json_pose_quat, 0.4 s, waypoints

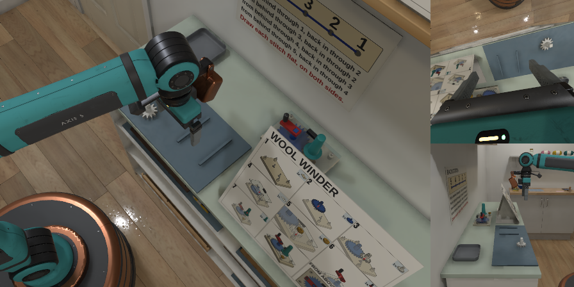R 580 78 252, 0 0 -100, -43 90 0, 110. Base. Camera 514 -342 1001, 16 41 -90, 96 -28 4
{"arm": {"position": [0.580, 0.078, 0.252], "rotation": [0.000, -0.222, 0.975, 0.000], "gripper": 0.110}, "base": [0.000, 0.000, 0.000]}

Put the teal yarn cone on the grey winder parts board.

{"arm": {"position": [0.581, 0.079, 0.251]}, "base": [0.045, 0.044, 0.000]}
